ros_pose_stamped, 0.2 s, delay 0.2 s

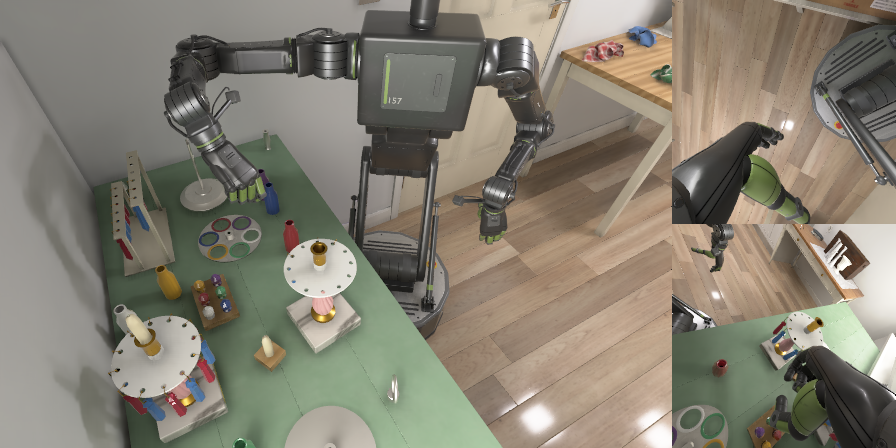R 415 -359 1035, -7 -15 -99, 40 90 -17, 12, tips 17 28 106, 18 66 108, 7 43 74, -10 40 66, -21 39 59. L 84 267 698, -78 7 -62, -62 -20 76, 96, tips 15 12 123, 21 -106 124, 4 -106 125, -13 -107 122, -28 -104 102. Base. Camera 1026 -65 1630, -68 -10 -73, -13 99 -1
right_pose: {position: {x: 0.4146, y: -0.3585, z: 1.0352}, orientation: {x: -0.205, y: -0.975, z: 0.081, w: 0.019}}
right_gripper: {position: 0.0115}
right_thumb: {thumb_x: 0.0172, thumb_y: 0.0283, thumb_z: 0.1061}
right_index: {index_x: 0.0176, index_y: 0.0661, index_z: 0.1078}
right_middle: {middle_x: 0.0067, middle_y: 0.0435, middle_z: 0.0738}
right_ring: {ring_x: -0.0100, ring_y: 0.0404, ring_z: 0.0657}
right_little: {little_x: -0.0211, little_y: 0.0387, little_z: 0.0594}
left_pose: {position: {x: 0.0842, y: 0.2672, z: 0.6984}, orientation: {x: 0.687, y: -0.582, z: -0.354, w: 0.251}}
left_gripper: {position: 0.0960}
left_thumb: {thumb_x: 0.0151, thumb_y: 0.0120, thumb_z: 0.1231}
left_index: {index_x: 0.0211, index_y: -0.1057, index_z: 0.1242}
left_middle: {middle_x: 0.0040, middle_y: -0.1062, middle_z: 0.1253}
left_ring: {ring_x: -0.0125, ring_y: -0.1069, ring_z: 0.1215}
left_little: {little_x: -0.0281, little_y: -0.1044, little_z: 0.1022}
base: {forward: 0.0000, left: 0.0000, turn_left: 0.000}

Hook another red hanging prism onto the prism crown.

right_pose: {position: {x: 0.4054, y: -0.4245, z: 1.0374}, orientation: {x: -0.423, y: -0.901, z: 0.085, w: 0.037}}
right_gripper: {position: 0.0116}
right_thumb: {thumb_x: 0.0172, thumb_y: 0.0278, thumb_z: 0.1061}
right_index: {index_x: 0.0174, index_y: 0.0664, index_z: 0.1078}
right_middle: {middle_x: 0.0067, middle_y: 0.0435, middle_z: 0.0739}
right_ring: {ring_x: -0.0100, ring_y: 0.0404, ring_z: 0.0658}
right_little: {little_x: -0.0208, little_y: 0.0388, little_z: 0.0593}
left_pose: {position: {x: 0.0843, y: 0.2673, z: 0.6984}, orientation: {x: 0.687, y: -0.583, z: -0.354, w: 0.251}}
base: {forward: 0.0000, left: 0.0000, turn_left: 0.001}
